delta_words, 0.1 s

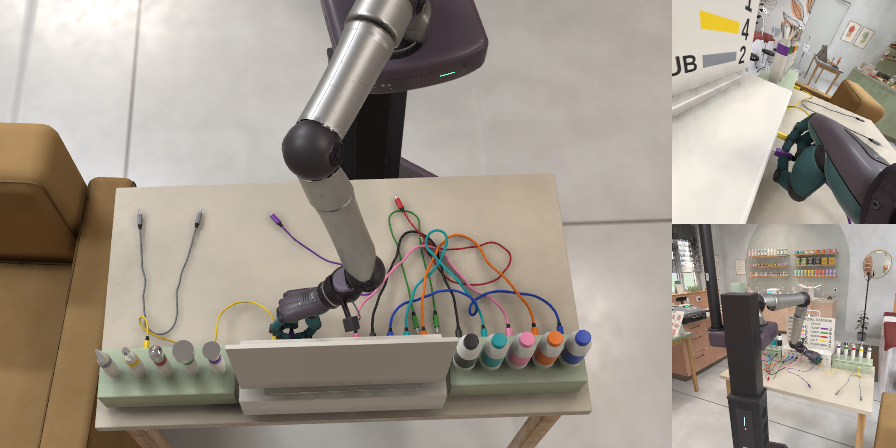R -118 1751 602, -21 92 -32, -97 -22 1, 0, tips 18 35 106, 19 55 107, 6 45 63, -10 43 56, -22 42 51. Base. Camera 2581, -1 90 44, 100 1 0

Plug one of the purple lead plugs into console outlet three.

R up 1 near 7 tipaway 0t503520487i504482487m500500500r500501500l500500500 B500500500
